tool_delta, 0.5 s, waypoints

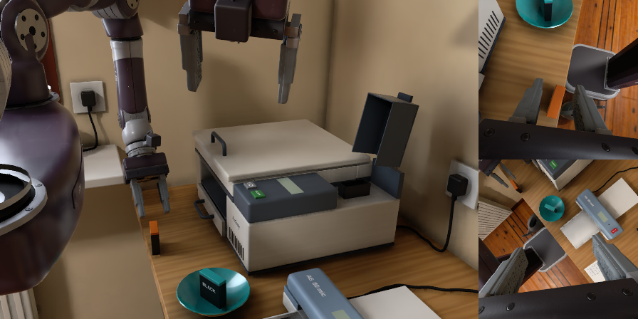R -1 105 511, -2 92 40, 98 10 -17, 94. L -188 464 882, 26 78 -58, -92 1 -39, 44. Camera 567, 0 36 93, 100 0 0

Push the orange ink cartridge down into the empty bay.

R500500500 L480506487498499501500
